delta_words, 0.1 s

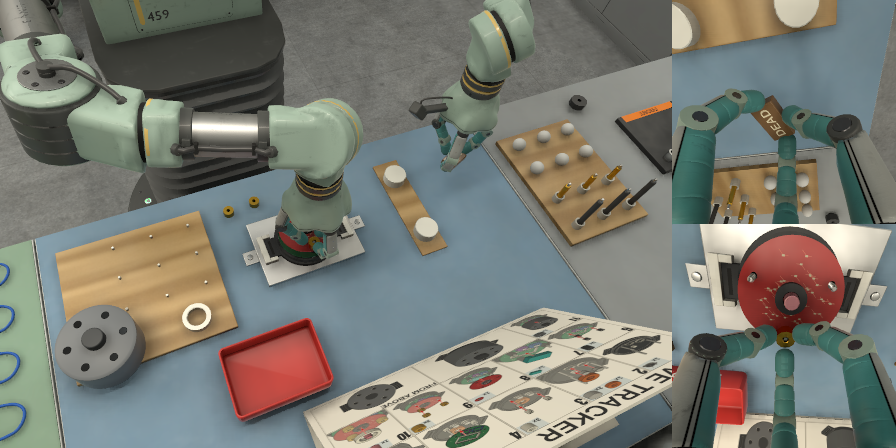R 20 654 360, 0 100 0, 100 0 -1, 16, tips 0 -16 146, 15 9 147, -12 8 145. L 255 640 538, 0 100 0, -70 1 72, 27, tips 0 7 146, 26 -12 148, -26 -11 148. Base. Camera 721, 7 86 51, 100 -8 0

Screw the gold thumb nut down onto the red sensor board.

R up 7 ccw 25 open 3t500498500i501501500m499501500 L right 0 close 15t500498499i478504493m521505492 B500500500
